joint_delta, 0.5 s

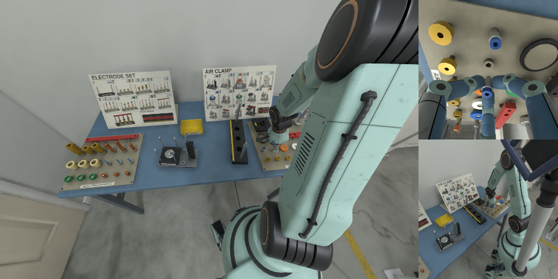R joints 37 16 131 -29 22 30, 260 -290 926, -5 -29 -96, 78 -61 14, 11, tips 0 -14 145, 12 7 144, -11 6 144. Torso joints 280. Base. Head -24 54. Camera 39 180 1520, 53 -24 -81, -41 -91 0

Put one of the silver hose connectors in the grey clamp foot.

R522410459684610231489t500508496i489494493m510494494
